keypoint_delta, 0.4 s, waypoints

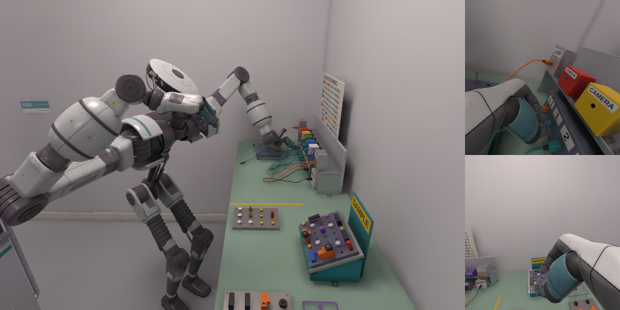R -90 262 863, 45 78 44, 86 -26 -43, 9, tips 21 37 153, 23 79 155, 9 54 92. L 414 732 1778, 79 62 -3, -4 0 -100, 0, tips 22 -44 153, 25 -71 155, 9 -56 79. Base. Camera 786, -1 40 92, 100 4 0

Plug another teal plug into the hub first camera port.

R501500500497502502505500498t500500500i500501500m500500500 L507503497499501495500501504t504480493i503521492m500500500
